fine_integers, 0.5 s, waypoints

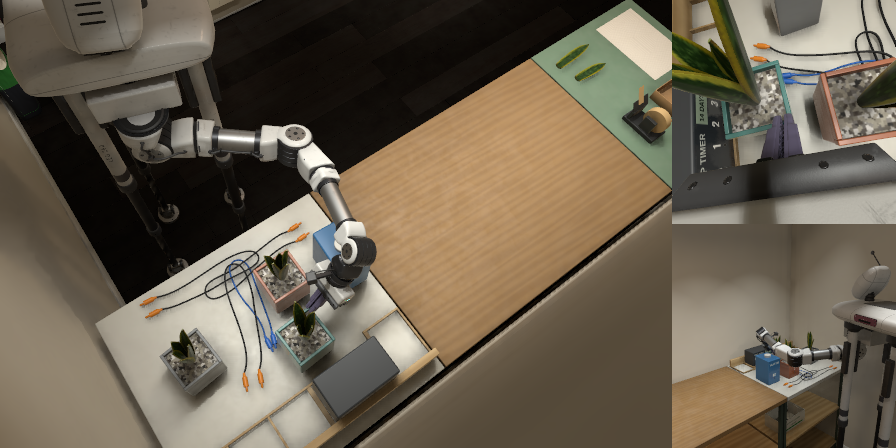R 741 273 131, 18 -55 -82, -95 -32 0, 3. Base. Camera 1112 162 1465, -39 16 -91, 31 95 4
74140,27309,13097,21864,-15756,6943,311,0,0,0

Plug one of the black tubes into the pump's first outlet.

71800,23338,9597,21369,-15652,7369,655,-51,19,-8
